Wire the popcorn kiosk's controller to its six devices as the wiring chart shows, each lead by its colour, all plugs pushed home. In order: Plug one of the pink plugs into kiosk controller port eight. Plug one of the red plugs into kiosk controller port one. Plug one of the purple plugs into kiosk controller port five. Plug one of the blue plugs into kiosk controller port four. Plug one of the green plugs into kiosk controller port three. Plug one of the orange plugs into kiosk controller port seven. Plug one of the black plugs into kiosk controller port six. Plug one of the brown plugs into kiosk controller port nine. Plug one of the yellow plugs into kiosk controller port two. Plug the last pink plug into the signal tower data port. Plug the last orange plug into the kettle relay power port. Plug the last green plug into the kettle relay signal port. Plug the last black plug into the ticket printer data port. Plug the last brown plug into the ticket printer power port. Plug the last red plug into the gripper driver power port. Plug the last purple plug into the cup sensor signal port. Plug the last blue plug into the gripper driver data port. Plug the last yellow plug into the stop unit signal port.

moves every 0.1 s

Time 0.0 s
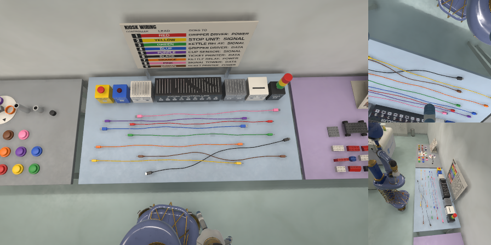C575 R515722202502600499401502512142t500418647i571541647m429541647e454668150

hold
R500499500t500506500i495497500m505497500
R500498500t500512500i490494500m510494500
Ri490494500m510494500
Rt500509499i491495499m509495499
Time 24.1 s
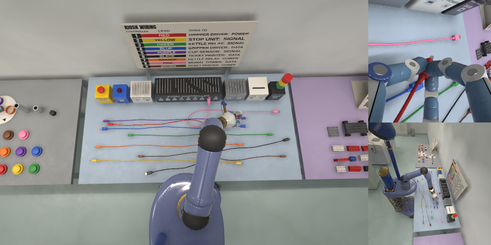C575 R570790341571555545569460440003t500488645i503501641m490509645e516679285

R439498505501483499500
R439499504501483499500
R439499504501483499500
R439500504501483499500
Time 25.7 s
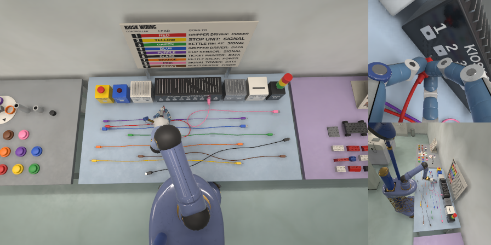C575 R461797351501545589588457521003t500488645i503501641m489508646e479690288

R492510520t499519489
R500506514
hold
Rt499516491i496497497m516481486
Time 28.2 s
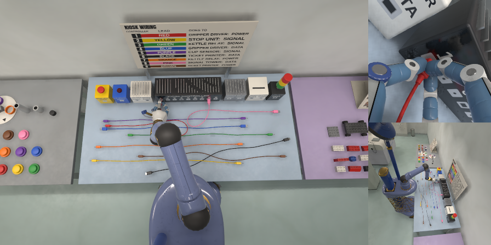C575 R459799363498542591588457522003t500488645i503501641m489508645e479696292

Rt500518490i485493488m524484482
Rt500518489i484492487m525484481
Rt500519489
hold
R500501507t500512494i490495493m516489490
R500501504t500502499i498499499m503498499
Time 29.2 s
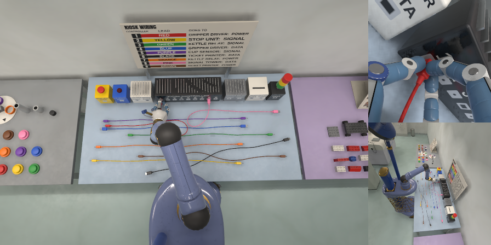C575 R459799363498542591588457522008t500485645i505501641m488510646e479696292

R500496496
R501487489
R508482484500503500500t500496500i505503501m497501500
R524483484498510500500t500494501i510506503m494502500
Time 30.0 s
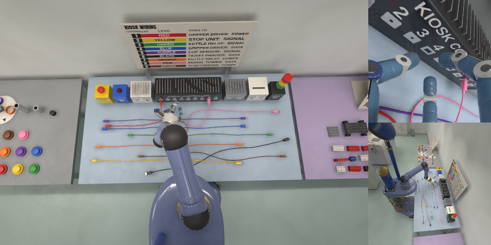C575 R486791353529547583590458491029t500477647i519510646m480512647e485685287

R561498493497526501500i502502501m499500500
R561499493496527501500
R562501493496527501500
R562502493497527501500
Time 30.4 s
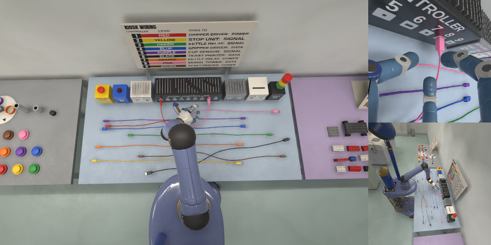C575 R513791350557551564582459460031t500477647i521512647m480512647e492683288

R562503493497527502500
R562505493498527502500
R561506493498527502500e527509508
R560507493498526503500
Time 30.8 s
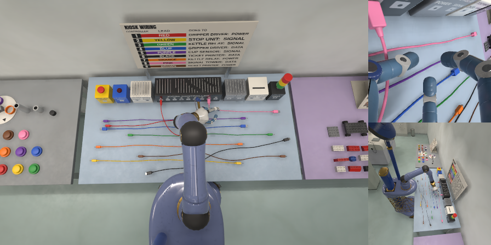C575 R541793346575555536562460432031t500477647i521512647m480512647e502685290

R561508493498526503500
R561508493499526503500
R554511495499522503500
R541520501499514502500
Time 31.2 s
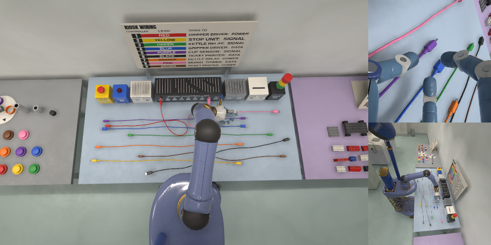C575 R566798342580559507537460416031t500477647i521512647m480512647e515692294

R525523504500507501500
R510513503500502500500
R502503501
hold
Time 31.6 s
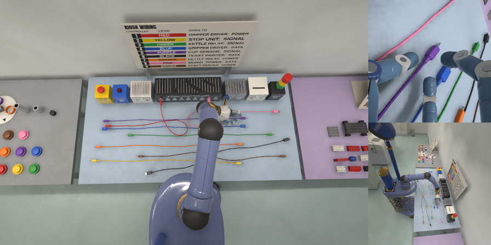C575 R570804343580559504533460415031t500477647i521512647m480512647e518699296

hold
R515506498500500500500t500501499i498499499m501499499
R529513495500501500500t500505499i494496498m506496498
R527516496t500501499i498499499m502499499
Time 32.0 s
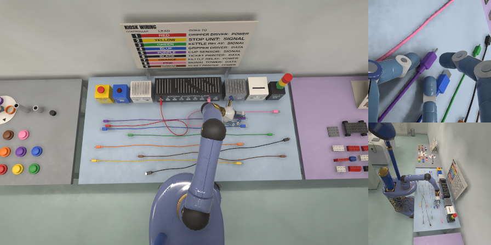C575 R578807342580559503532460414025t500479646i518510646m482510645e521701297

R516513498t500504499i495497498m505497498
R506507500t500498501i502501501m498501501
R502505499500500500500
R501504499t500498503i498499501m500499502
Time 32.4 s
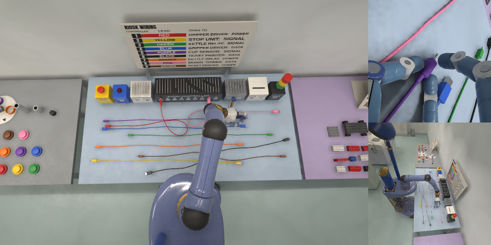C575 R580809342581559503532460414021t500484644i518510646m485510644e523704297

Rt500504503i492495501m504496502
Rt500497502i497498499m499499501
Rt500503499i491495495m507494496
R501501499t500506496i487493491m512490491
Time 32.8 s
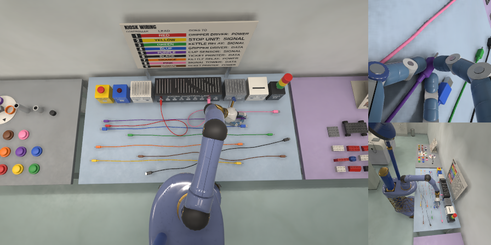C575 R580809342581559503532460414013t500487644i512507645m488510645e523704297

R500498499t500508496i486492491m513489491
R500492499t500509496i490494494
R500486498t500505498i499499500m506493496
R500487497i501500501
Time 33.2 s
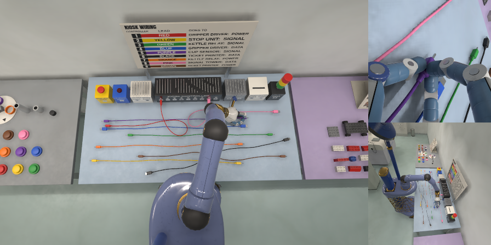C575 R581805342581559503533460414005t500487644i504502641m489509644e523701296

R500493498
Rt500506497m507492496
hold
hold
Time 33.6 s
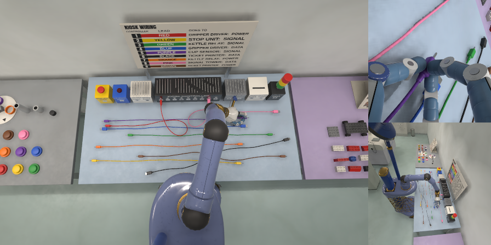C575 R581804341581559503532460414006t500487644i505502641m489509645e523700296

R496481498t500509495i495498497m510490493
R491461495t500510495i494497497m511489492
R487452494500499500500t500511494i493496496m512488491
R483454495500496500500t500513493i492495494m515486489
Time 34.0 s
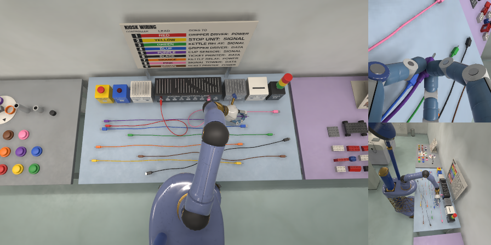C575 R576789340580559505534460415005t500487644i504502641m489508645e521688291

R473461498500489499500t500515492i490494493m517485487
R462469500500481498500t500516491i490494492m518485486
R457480502501476497500i490494493e482473481
R457491503501475497500m518484486e485482486
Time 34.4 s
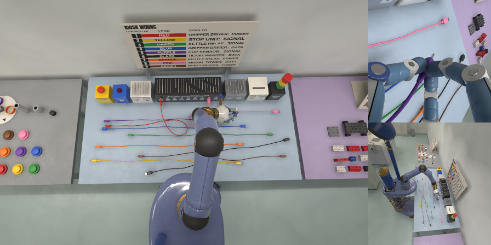C575 R560777341577556529557460428003t500488644i503502640m490508645e514674281

R458497504501475497500
R458500504501474498500
R457503504502474498500t500513493i494496496m514485489
R457507505502474498500t500515492i493495495m516484487
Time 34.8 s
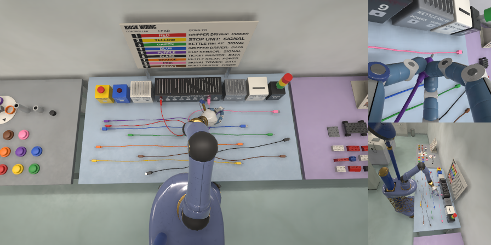C575 R543777343565553555576459450003t500488644i503501640m490508645e508670278

R458510506502474498500t500516491i492495494m517483486
R459513505502473499500
R460517505503473500500
R460521506503473500500
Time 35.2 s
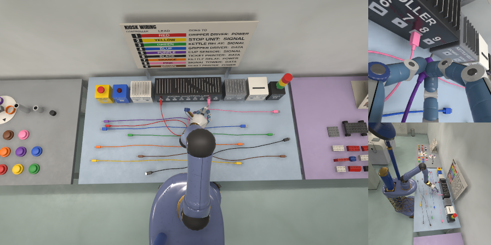C575 R521784347536549579590458486003t500488644i503501640m490508645e507673281

R459523506503473499500e508524520
R460524507503474499500
R464526510503476500500t499516491i493495495m516482486
R469526514503479500500
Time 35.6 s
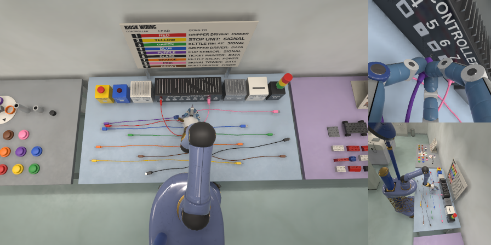C575 R502794351505546589589457517003t500488644i503501640m490508645e509684289

R482521518501487500500
R494514521
R501507514
R501502505t499517490i494496496m516481486
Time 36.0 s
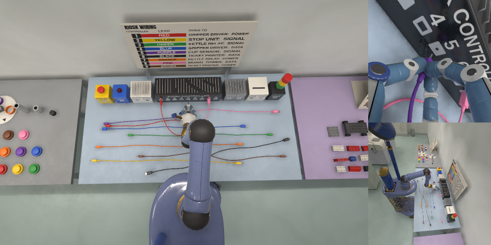C575 R499800357499546589587457523003t500488644i502501640m489508645e510691294

Rt500514493i491496494m518488488
Rt500510495i495498497m514490491
R501500500
hold
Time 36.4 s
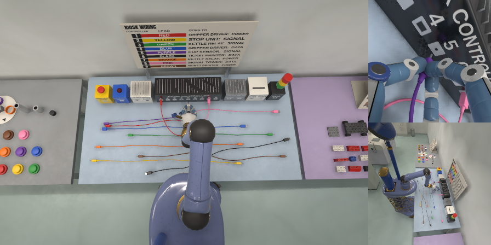C575 R499799357499546589587457523003t500488644i503501640m490509645e510691294

hold
R501500500
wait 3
R500500500507500501500
R500501499513500501500
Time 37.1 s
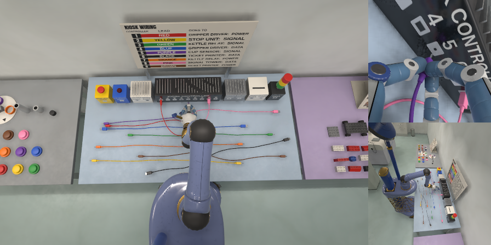C575 R499799357498544590587457523003t500488644i503501640m490509645e510693295

R500502501510500501500t500512494i493496495m515488490
R499501504t500513493i491495494m517487488
R500500505t500511495i494497496m514489491
R500500506
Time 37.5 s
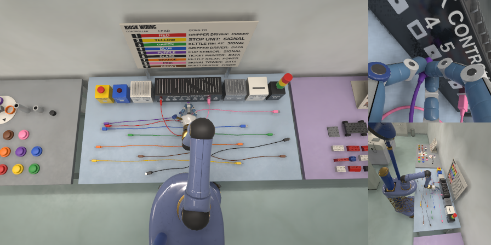C575 R499799359498534594588456518003t500488645i503501640m490509645e510698297

R500500506
R500500506
hold
R500500503t500513493i491495495m516487489
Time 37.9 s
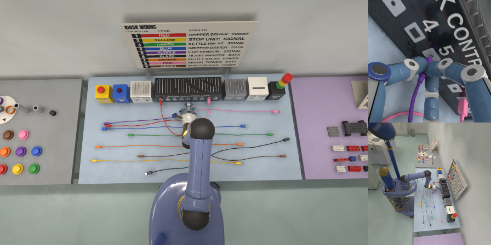C575 R499799360498534594588456518003t500488645i503501640m490509645e510698297

Rt500515492i489494493m519486487
Rt500517491i487493491m521484485
Rt500518490i486492489m522483483
R500500504t500519489i485492488m523483482
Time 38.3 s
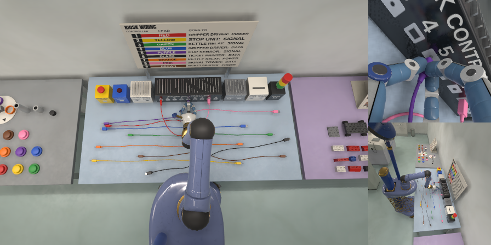C575 R499799361498534594588456518002t500488645i502501641m491509645e510698297

R500500508
R500501512i486492489m523483483
R500501515
R500501513
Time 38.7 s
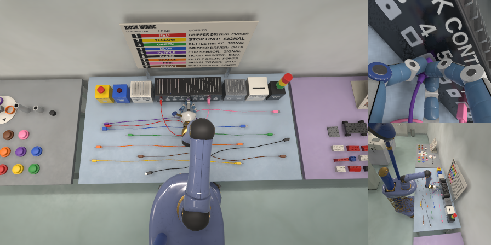C575 R499799363498534594588456518002t500489645i502501640m490509645e510698297

hold
Ri485492489m524483482
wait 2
R501502506t500513493i491495494m518486487
R501502503t500502498i504502502m505494496
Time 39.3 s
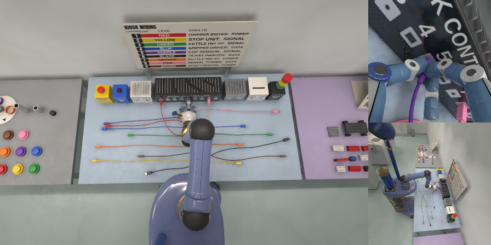C575 R499799363498534594588456518002t500489645i502501640m490509645e510698297

R501502502t500493502i514508506m494500501
R501502502t500492502i516509507m492501502
R500501501t500492502i515509506m491501502
R500498498i506504502
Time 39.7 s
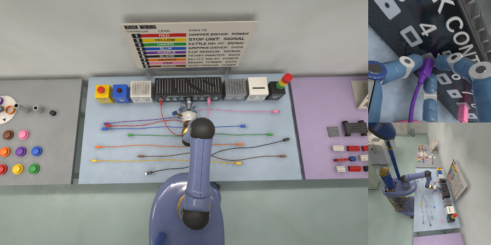C575 R499800364498534594588456518021t500481646i516509646m484510646e510699297

R500490491t500499500m498500500
R502483486500501500500t500498500i501501500m498501500
R511482482499507500500t500497500i503502500m498502500
R521485482497515500500
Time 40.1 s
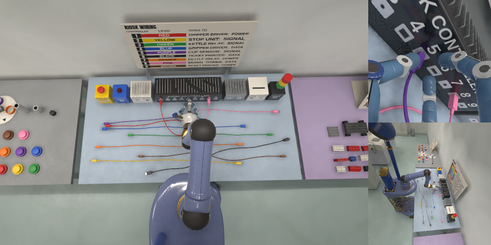C575 R501794358502535594588456515028t500478647i519511647m481511647e511692294

R529489484496521501500i502501500
R534494486496525501500
R535497487495526501500
R535498487495526501500
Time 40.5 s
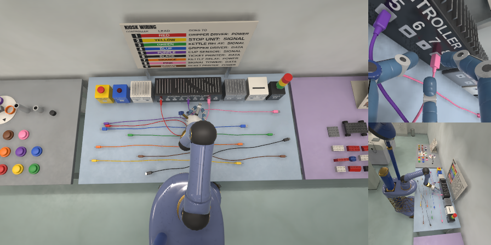C575 R517791351532541586589457487032t500476647i520512647m480512647e510686291

R535499487495526501500
R536500486495526502500
R537501486496526503500
R536501487496526503500
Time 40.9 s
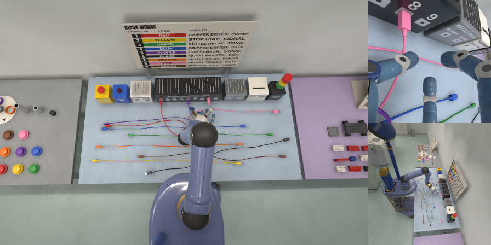C575 R533791345559547566581458458032t500476647i520512647m480512647e511684289

R536503488496527503500
R536505488497527503500
R535506488497526504500
R535507487498526505500
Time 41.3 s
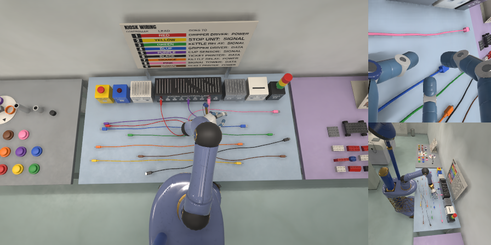C575 R550793339576553537561459432032t500476647i520512647m480512647e515685289

R536508487498526505500
R537509488498524504500
R534516491498519503500
R527524494499512502500
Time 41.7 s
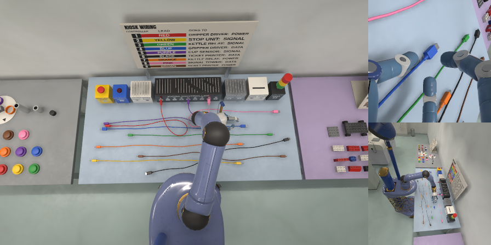C575 R566798332581558508537460416032t500476647i520512647m480512647e523690291

R515518498500506501500
R505507499
hold
hold
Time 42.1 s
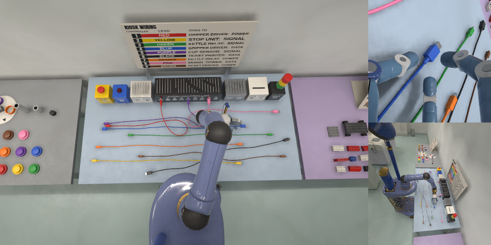C575 R569803331581559504533460414032t500476647i520512647m480512647e525694293

hold
hold
hold
R499499501
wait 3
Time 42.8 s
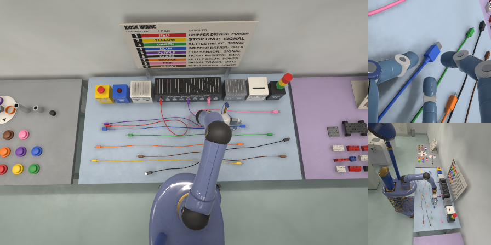C575 R569803332581559504533460414032t500476647i520512647m480512647e525694293

R517506495e512505499
R531513492500501500500
R528516495
R516514499
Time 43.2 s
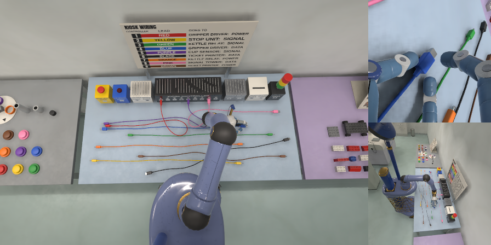C575 R577807330581559503532460414032t500476647i520512647m480512647e530698293

R507508500
Rt500500502i497498500m501497501
Rt500504502i492496500m505494501
Rt500500502i497498499m500497500
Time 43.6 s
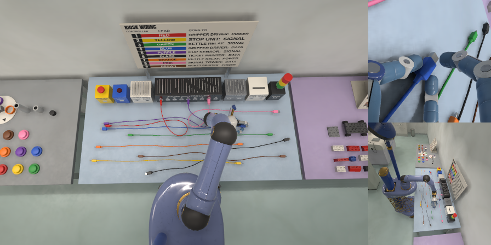C575 R580809330581559504533461414022t500483645i518511647m484512646e531699293

Rt500504498i489494495m508493495
Rt500508496i485491491m513489491
R501500499t500510495i484491491m515488491
R500495499i490494494
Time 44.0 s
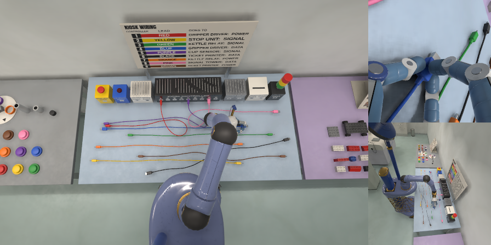C575 R580809330581559504533461414008t500486644i505503640m488511645e531699293

R500488500t500508496i498499499m510489494
R500485500t500506498i502501502m507491496
R500490500
Rm507490495
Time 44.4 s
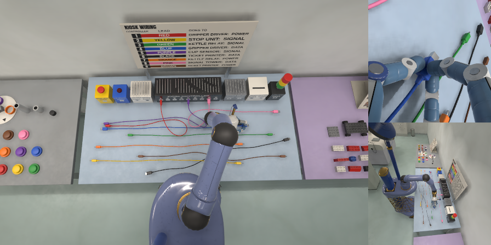C575 R580804330581559503533461414009t500485645i505503641m488511645e531695291

Rt500507497i499500500m506490496
Rt500503498i503502501m501493498
R499496500500499500500t500505497i501501500m503492497
R496479499500496500500t500506497i500500499m505491496
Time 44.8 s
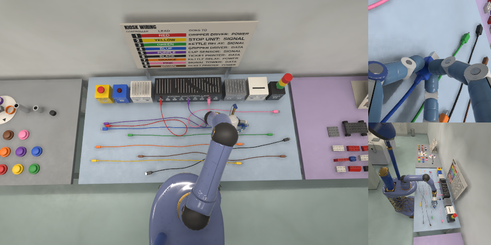C575 R580804330581559504533460414011t500484645i507504642m487510646e531695291

R491461498501492500500t500507497i498499499
R487451499501488499500t500509496i496498498m508490495
R482452500501486499500t500511495i494497497m510489493
R470461504501482498500t500513494i493496496m513487491
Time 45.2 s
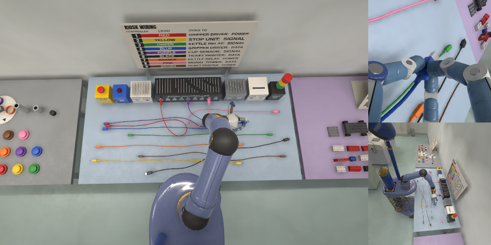C575 R574785330579558518547462420008t500485645i504503640m488510646e526677281

R458470507501477497500t500514493i493495495m515486490e483472478
R450482509501474497500t500516492i492495494m518485488e484481484
R447492510501474497500t500517491i490494493m520483486e485489492
R444498512501473497500
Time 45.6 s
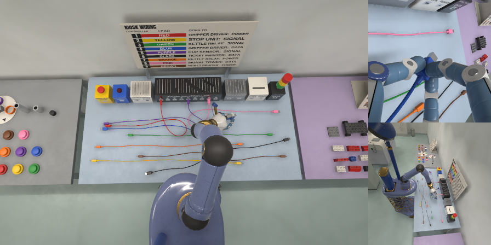C575 R556776334571555543568460438006t500486645i503502640m488510646e519668274

R443501513501473498500m519483485
R443507512502473499500t500517490i491494493
R443512512503472499500
R442518514503472499500
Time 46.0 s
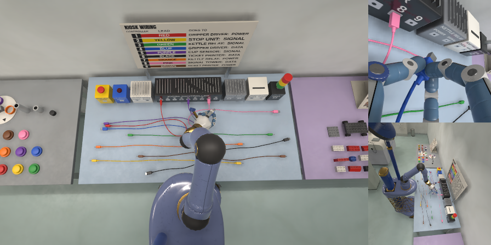C575 R527778341546551572587459473005t500486645i502501640m488510646e513669276

R443523514503473500500e499525524
R444527513503473501500
R446529514504473501500
R450530516504476501500i492494494m519482485
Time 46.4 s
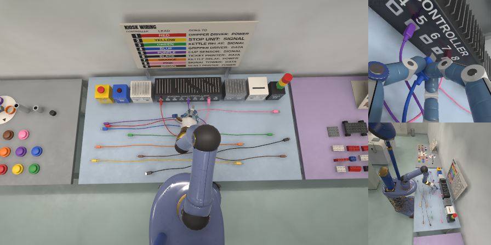C575 R501789347515547587591459507005t500486645i502501639m488510646e512681287

R459529518503480501500
R477523521501488501500
R493516522500495501500
R500508515
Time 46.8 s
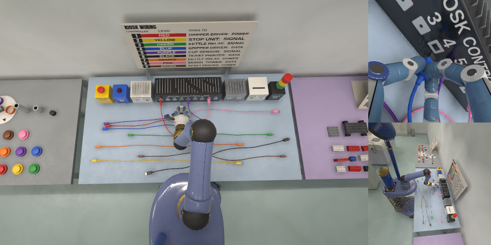C575 R489799356497545589589460523005t500486645i502501640m488510646e511692294

hold
Rt500515492i495496496m516482487
Rt500511494i499498499m511484491
hold
